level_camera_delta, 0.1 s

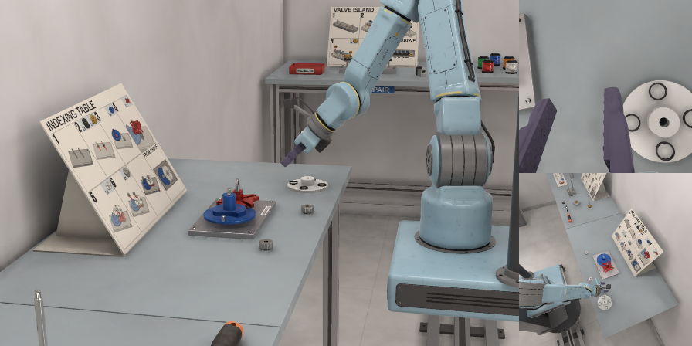R 65 496 1859, -67 72 17, 25 0 97, 44. Base. Camera 1387, -1 28 96, 100 2 0

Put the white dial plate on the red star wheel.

R526506537499502496504 B500500500
